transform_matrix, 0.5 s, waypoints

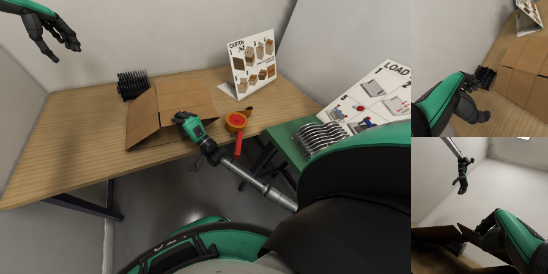R 517 -84 917, 88 39 -27, 25 11 96, 0, tips 16 38 124, 22 51 126, 5 51 124, -12 50 122, -28 49 109. L 680 172 1144, 0 0 -100, -81 58 0, 60, tips 15 -9 124, 21 -85 126, 4 -84 125, -12 -85 122, -28 -86 109. Base. Camera 107 -30 1332, 55 -26 -79, -39 -92 3
right matrix: -0.409 0.247 0.878 0.517 0.913 0.111 0.394 -0.084 0.000 0.963 -0.271 0.917; gripper: 0.000; thumb: 0.016 0.038 0.124; index: 0.022 0.051 0.126; middle: 0.005 0.051 0.124; ring: -0.012 0.050 0.122; little: -0.028 0.049 0.109
left matrix: -0.584 -0.812 0.001 0.680 -0.812 0.584 0.002 0.172 -0.002 0.000 -1.000 1.144; gripper: 0.060; thumb: 0.015 -0.009 0.124; index: 0.021 -0.085 0.126; middle: 0.004 -0.084 0.125; ring: -0.012 -0.085 0.122; little: -0.028 -0.086 0.109
base: 0.000 0.000 0.000

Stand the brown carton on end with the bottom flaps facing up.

right matrix: -0.418 0.409 0.811 0.530 0.904 0.103 0.414 -0.081 0.085 0.907 -0.413 0.981; thumb: 0.022 0.080 0.099; index: 0.018 0.025 0.112; middle: 0.005 0.042 0.119; ring: -0.011 0.042 0.119
left matrix: -0.578 -0.816 0.002 0.680 -0.816 0.578 0.003 0.172 -0.003 0.000 -1.000 1.144; gripper: 0.061; index: 0.023 -0.085 0.126; middle: 0.004 -0.085 0.125
base: 0.000 0.000 0.001
